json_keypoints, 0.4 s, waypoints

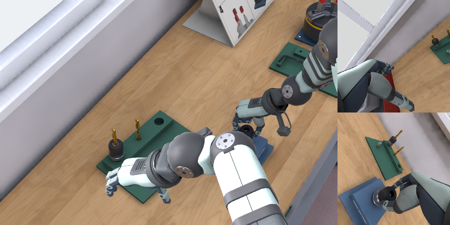R 396 -409 102, 0 0 -100, 100 0 0, 20, tips 14 16 105, 13 60 105, 6 37 53, -8 36 47. L 509 -18 347, 0 0 -100, -100 0 0, 81, tips 13 10 103, 18 -89 104, 3 -89 105, -11 -90 102. Base. Camera 258 470 1229, 23 -59 -77, -94 -35 -1
{"right": {"points": [395.1, -409.0, 222.3, 375.3, -409.0, 102.2, 415.8, -408.8, 102.3], "thumb": [13.7, 15.7, 104.7], "index": [13.2, 60.2, 105.4], "middle": [5.5, 37.5, 53.0], "ring": [-8.1, 35.7, 46.9]}, "left": {"points": [509.2, -18.5, 466.8, 458.7, -18.2, 346.9, 559.3, -18.2, 346.7], "thumb": [12.6, 10.3, 103.3], "index": [17.8, -89.0, 104.3], "middle": [3.3, -89.5, 105.3], "ring": [-10.6, -90.1, 102.1]}, "base": [0.0, 0.0, 0.000]}

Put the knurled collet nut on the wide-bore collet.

{"right": {"points": [394.9, -408.9, 218.2, 382.0, -409.6, 98.2, 407.5, -409.5, 98.2], "thumb": [14.8, 28.7, 102.5], "index": [13.7, 48.6, 103.5], "ring": [-8.1, 34.8, 47.7]}, "left": {"points": [509.2, -18.2, 466.7, 458.8, -18.0, 346.7, 559.4, -18.0, 346.7]}, "base": [0.1, -0.1, 0.000]}
